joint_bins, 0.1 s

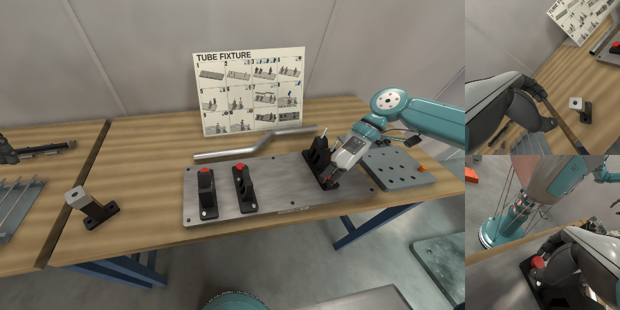R joints 75 72 -76 95 120 -86 -96, 393 -350 911, 0 0 -100, -43 90 0, 29, tips 15 25 125, 21 70 125, 4 69 125. L joints 143 93 -108 131 88 -79 30, 396 360 1098, 0 0 -100, -98 17 0, 47, tips 15 -16 125, 24 -77 126, 6 -78 125. Torso joints 284. Base. Camera 155 -13 1337, 66 -11 -75, -17 -99 0

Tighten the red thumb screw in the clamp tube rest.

128 124 129 125 126 120 117 55 127 130 128 128 126 127 128 126 128 128 128 128 128 128 128 128 126 128 128 128 128 128 128 128 128 128 128 128 128 128
